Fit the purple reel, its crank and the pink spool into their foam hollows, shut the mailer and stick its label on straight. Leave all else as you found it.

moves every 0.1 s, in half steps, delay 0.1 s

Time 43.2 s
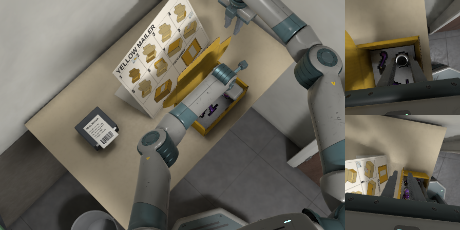C572 R543825437500600500572500431030e589754364 L543876396518597518572500431038e479795317

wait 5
L497496497
hold
hold
R488508478 L499496498500502500514
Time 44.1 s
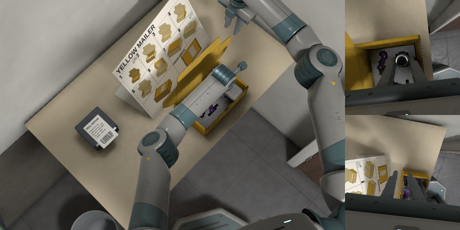C572 R543825437500600500572500431030e589754364 L543876396518597519572500431038e479795317

R478518462500502500500 L499494498500502500508
R478518462 L499478496e499484510
L498458491500500500497e486482512
R493502488 L486432477498500501500e457482510
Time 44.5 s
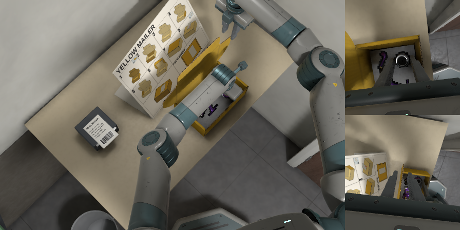C572 R540828432500600500572500430030e591757364 L543873396518597518572500430045e478794318

L470414460497500503500e434484510
L453402442494500505500e413484505
L439398432494500507496
L427396430492500506500
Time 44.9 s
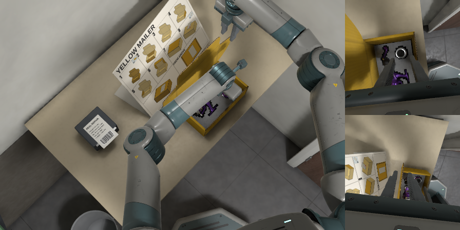C572 R539828432500600500572500430030e591757364 L537860389516597517572500430041e465791319

L421400430492500506500
L413404434489500507500
L408408439489500507496
L400412443489500509500
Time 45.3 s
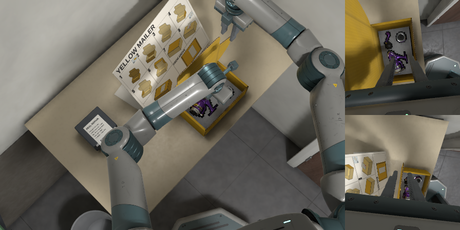C572 R539828432500600500572500430030e591757364 L524845379512598513572500431037e449788318

L392416449489500509500
L385422457489500509500
L381428465489500509495e419450491
L377440478488500511500
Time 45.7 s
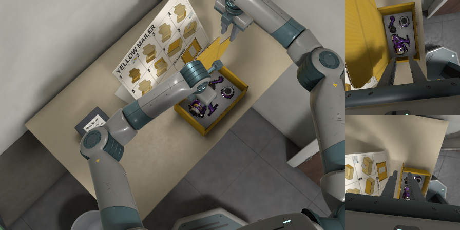C572 R539828432500600500572500430030e591757364 L505831372507599508572500431032e436782316

L380454489486500511500
L393474503486500511500
L411488511489500509500
L435498514
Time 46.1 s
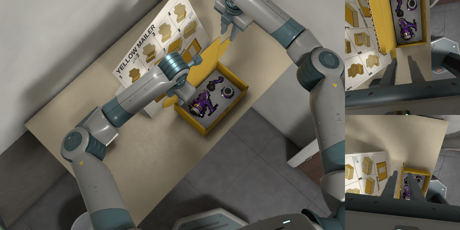C572 R539828432500600500572500430030e591757364 L490827373502600502572500431032e427776315

L457500510496500505503
L475500505497500503500
L489500501499500504495
L496500499499500502500
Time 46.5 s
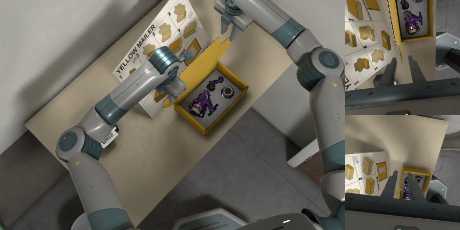C572 R539828432500600500572500430030e591757364 L484828374500600500572500431030e425774314

hold
hold
L501498498
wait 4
R501498496 L501498498
R504498495
hold
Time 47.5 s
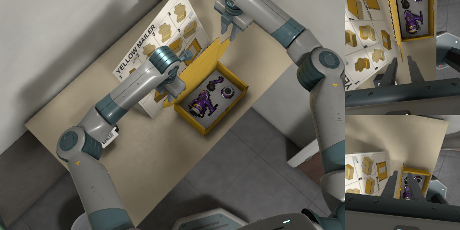C572 R539828432500600500572500430030e592757364 L484828374500600500572500431030e426774315

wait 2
R499496496
hold
R499498498 L501500496
R499512498 L501514496
R499528498501500498500 L499530496
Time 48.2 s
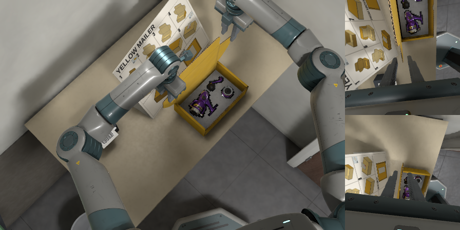C572 R540828432500600500572500430030e592757364 L485828374500600500572500431030e426774314

R499546496 L499546496
R499556496 L499554496
R500554494 L499552498
R502548494 L499546498
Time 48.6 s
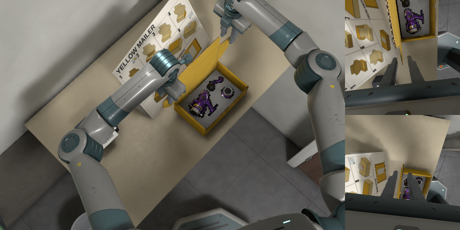C572 R539835432500600500572500430030e589761363 L484835374500600500572500431030e426778313

R502530494 L499530498
L501514498
hold
R501498496500500500470 L501500496500500500470
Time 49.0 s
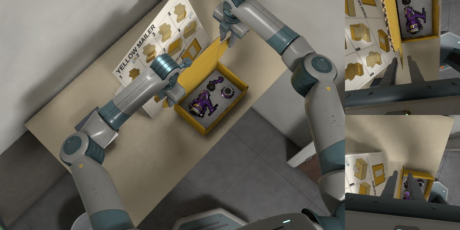C572 R540840432500600500572500430030e589763362 L484840374500600500572500431030e426780312

R501498496
hold
hold
hold
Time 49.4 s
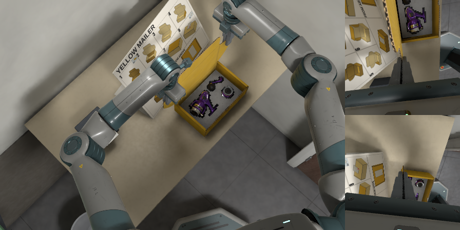C572 R539840432500600500572500430002e589763362 L484840374500600500572500431002e427780312

hold
hold
R505496491500512500500 L503498497500488500500
R508496486500526500500 L508498494500474500500
R512496481500546500500 L514498489500454500500
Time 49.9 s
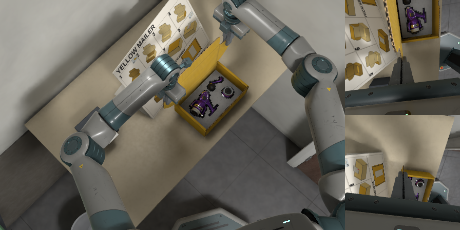C572 R540840431500600500568500427002e590764362 L485840374500600499575500434002e427781312

R514496475500562500500 L520498487500440500500
R515496471500570500500 L525498487502430501500
R512496468500576500500e530510497 L529500488500424500500
R510496467500576500500e528508496 L531498488500422500500e526520504
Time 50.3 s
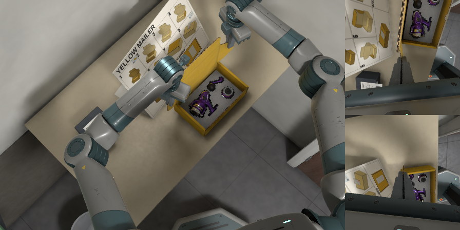C572 R543840427500600500534500406002e597766361 L489840372500600500595500469002e429785312

R506496464500578500500 L532498491500422500500e520500510
R502496465498576499500 L533500495500422500500e521496513
R500494465498578499500 L532500499500422500500e528502512
R496494463498578499500 L530500503500422500500e534512510
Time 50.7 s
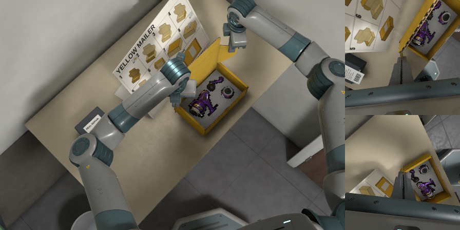C572 R543840423500600500498500400002e602767360 L493840371500600500600500505002e432785313

R492494464500578500500 L532500505500422500500e531502514
R489494466500576500500 L531500509500424500500e528494517
R487496467500576500500 L530500513500424500500e532494518
R483496468498576501500 L526500516500424500500
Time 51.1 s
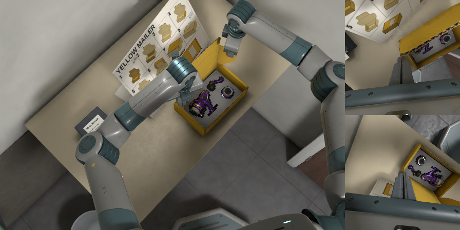C572 R542840418501600501456501410002e605770359 L498840373500600500589500546002e437786315

R480496469498576501500 L524500518500422500500
R477496472499576502500 L521500519500422500500
R476496474500574500500 L519500520500424500500
R475496480500570500500 L515500521500430500500
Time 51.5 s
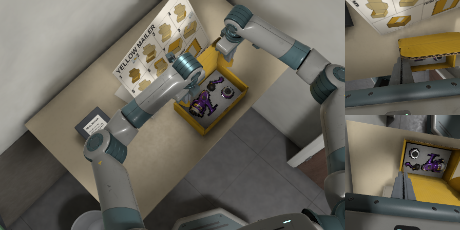C572 R539840414500600500424501436002e604773358 L502840376500600500562500578002e443788316

R476496482500562500500 L513502519500438500500
R481496486499548502500 L509502513499452502500
R488498490499532502500 L506502508499468502500
R495498494498508499500 L500502500500490500500
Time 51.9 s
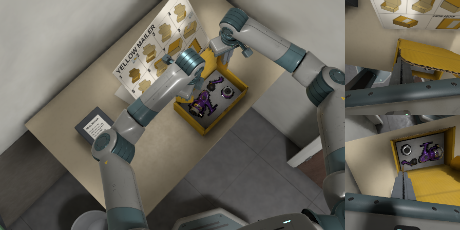C572 R536840413500600500408500462002e603775358 L503840379500600500536500593002e447789317

R504496499498486499500 L497500491500512500500
R513496504498460499500 L491500483500538500500
R521496508498440499500 L485500475500560500500e470486497
R525496514498426499500 L479500471500574500500e461482497
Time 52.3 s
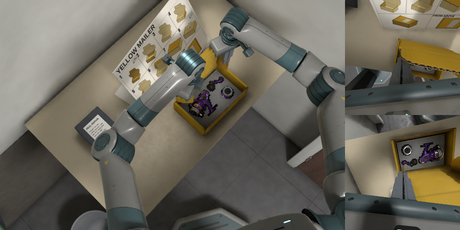C572 R538840413500600500415500447002e604774358 L503840378500600500550500587002e445789316

R525496516500420500500 L478500470500580500515
R521496521500420500500 L475500472499582502509
R518496522500424500500 L474498476499578502509
R513496520500434500500 L475496480500568500500
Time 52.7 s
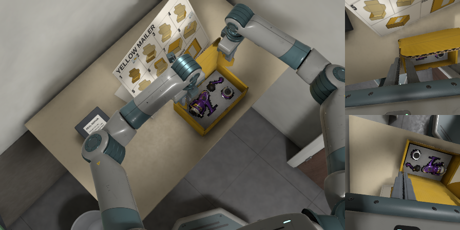C572 R541840417500600499445500416002e605772359 L499841374500600500582500557019e438786315

R509496517502444501500e487484509 L479496485500556500508
R507496512502460501500e489484507 L484496489500542500500
R504496507502472501500 L490498493500528500500
L493498494500516500500
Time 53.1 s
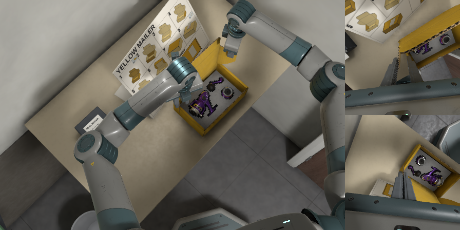C572 R543840419500600500469500405002e604769360 L496840372500600500594500534027e435784314

R499496502500492500500
hold
hold
R499496498
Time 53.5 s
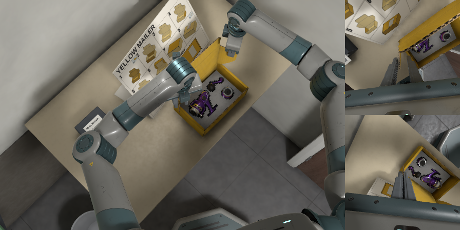C572 R543840420501600500472500404002e604769360 L496840372500600500595500531027e434784314

hold
L501494498500500500505
L501478498
L501458498501502498500
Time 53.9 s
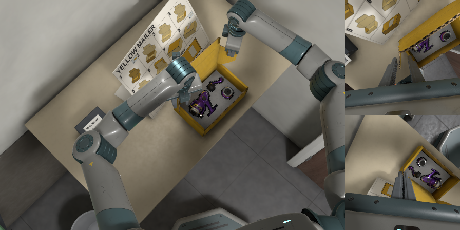C572 R543840420501600500472500404002e604769360 L496839372500600500595500531032e434784314

L497436503506510493500
L493424510514520488500
L488428519527536479500
L485440523540548472500
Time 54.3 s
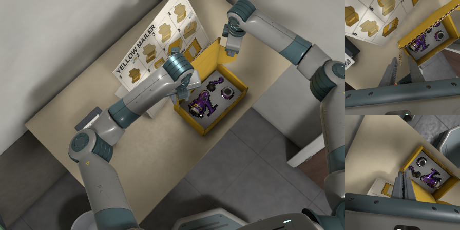C572 R543840420501600500472500404002e604769360 L495830374506600506597493522032e429780314

L480450519549556469500e399506432
L475456513555560470500
L476458510560560474500
L481460509565558478500
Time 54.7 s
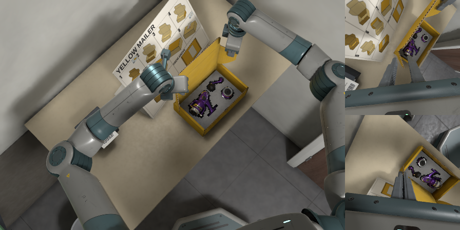C572 R543840420501600500472500404002e604769360 L492822377527592528596476486032e413782302

L486460511568556481500
L494460515572552484500
L504460522573548486500
L513460527570542488500
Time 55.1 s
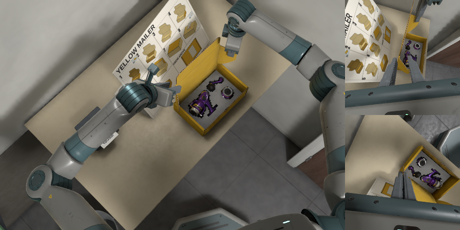C572 R543840420501600500472500404002e604769360 L491816380549571551583482447032e402787287

L520462531563534492500
L522466530554528495500
L520472525542518498500
L516480517530512498500
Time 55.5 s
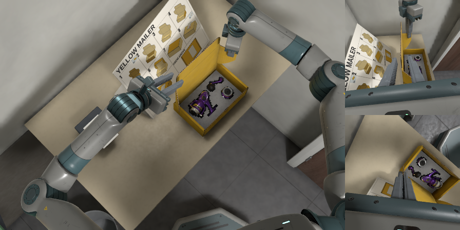C572 R543840420501600500472500404002e604769360 L494811384558555560573496432032e400790281

L510486509
L505492504
hold
hold
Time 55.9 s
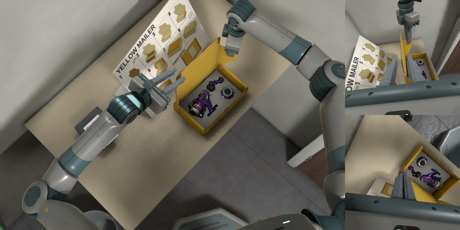C572 R543840420501600500472500404002e603769360 L495810386560551562572500430032e400791280

hold
L511506505
L521514515
L530522526
L533524531
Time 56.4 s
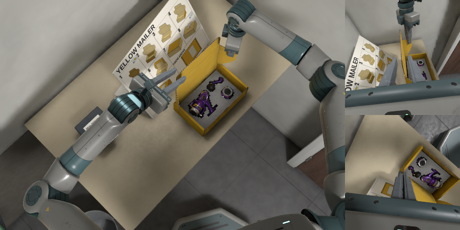C572 R543840420501600500472500404002e604769360 L496811387560551562572500430032e402793282

L531524530
L526518524500500500469
L519512514
L508504507
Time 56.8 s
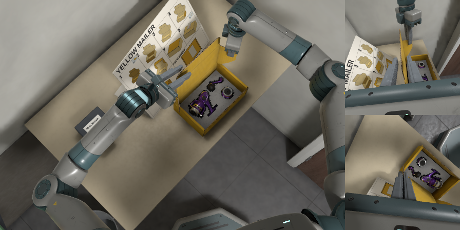C572 R543840420501600500472500404002e604769360 L501815392560551562572500430003e407794286

hold
L506504502502498501500
L507506498510498509500
L512506493520498518500
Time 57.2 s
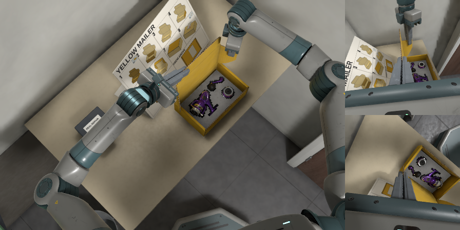C572 R543840420501600500471500404002e604769360 L501815393561551561571500430002e407794286

L516510488533498531500
L521512485540498539500
L522514483545498545500
L522516483546498547500
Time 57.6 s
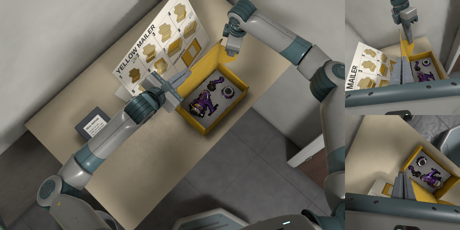C572 R543840420500600500471500404002e604769360 L503815390552549570569524432002e410800284

L522518483548500548500
L521520485548500548500
L520522487548500548500
L520522489548498548500
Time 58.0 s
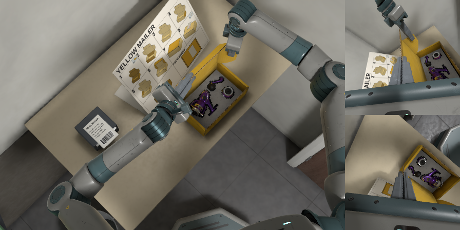C572 R543840420500600500471500404002e604769360 L506817387540541582558558443002e415809280

L517526491548498548500e543556469
L517526493548500548500e541552466
L514528496548500548500e540550464
L511528497548500548500e544550459
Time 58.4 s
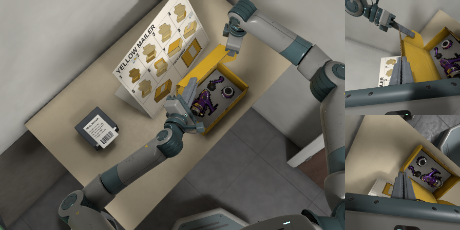C572 R543840421500600500471500404002e604769360 L509821385530525592536586465002e421817274

L509530497548498548500e544548459
L507528498546498547500e544546459
L506528500545498547500e543542461
L504526501541498544500e542538465
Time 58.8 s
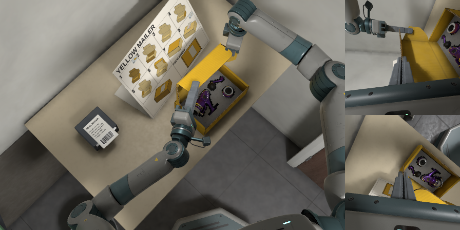C572 R543840421500600500471500404002e604769360 L510826385526508596511599489002e427824266

L503522503533498535500e535528475
L501514502522498523500
L501504502506498508500
L501494502492498491500
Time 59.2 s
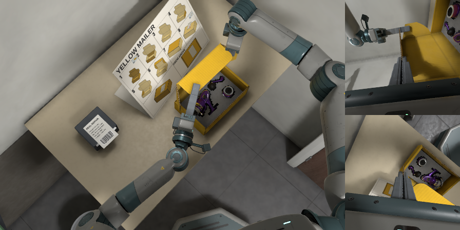C572 R543840421500600500471501404002e604769360 L510828384525497597496600504002e430828262

L501486504476498474500
L499480504465498462500
L496476505459498456500
L496474507455498453514
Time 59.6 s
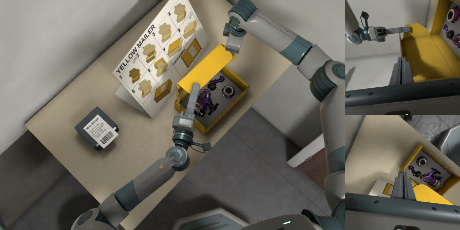C572 R543840421501600500470500404002e603769360 L510826385526509596511599488002e427824266

L496474507455498453508
L496472507455498453510
L495474503461500457500
L493476502465500463504e470458539
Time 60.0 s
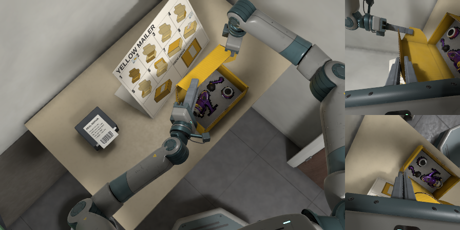C572 R543840420500600500472500404002e604769360 L509822386529525592535587466023e423819273

L494482500473500471500
L496486501480500482500
L498494499488500490500
L498496499
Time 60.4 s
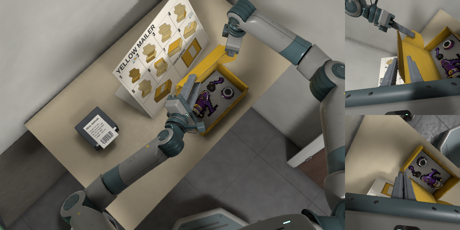C572 R543840420501600500472500404002e604769360 L509820387532532589546577456028e420814277

hold
hold
hold
R501496496500500500524
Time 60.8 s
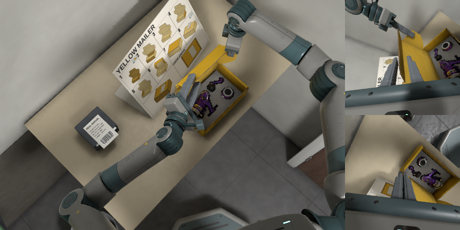C572 R543840420501600500472500404002e604769360 L508820387533533589546576454028e420814277

hold
hold
hold
R499490498 L497494489500500500504
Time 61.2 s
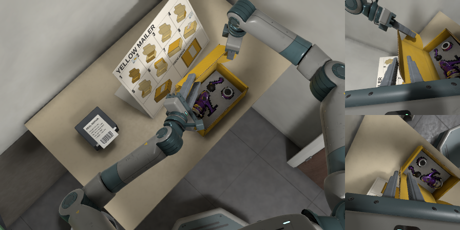C572 R543840420501600500472500404026e604769360 L508820387533533589546576455028e420814277

R499472498 L492490472
R501450498500496500505 L485482452496500501500
R504428499499490502500 L482474434489502503500
R507430504499474502500 L479470429475502507503
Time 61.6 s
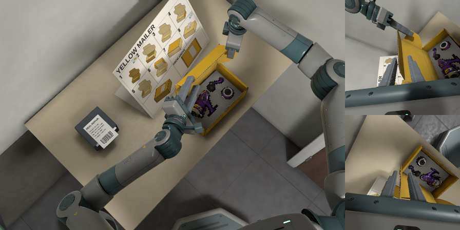C572 R543834420501600500474500403031e604766361 L507818381533535588546575453032e416813275

R511446512499452504500 L475476436454502513500
R514468517496432505504 L468490453437502521503
R511482518496422507500 L457508470426504526500
R503488518496416507500 L445526488421504527503
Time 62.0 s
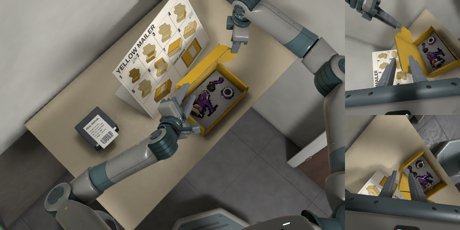C572 R545827422498600498504498400035e605762362 L502816373529560574540563433038e411800285

R498492514498416508500 L435538500419504526500
R493496510500416508505 L433544507419504526503
R489498509500416508500 L438544511424504525500
R484498510501416511500 L451538510430504523500
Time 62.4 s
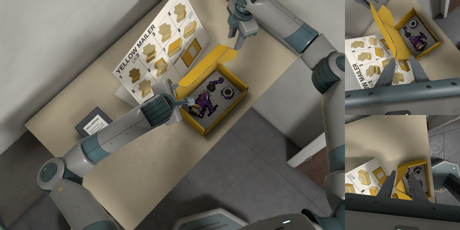C572 R544827425495600495549498413040e602760362 L492823375520589541531534411044e411785299

R482500511501414511500e456486508 L463530506440502520500
R482500511501416511504e454482507 L475520501454502515500
R480500513501420511500e447486503 L486512498467500511500
R482500511503428511500e448492505 L491504495481500507505
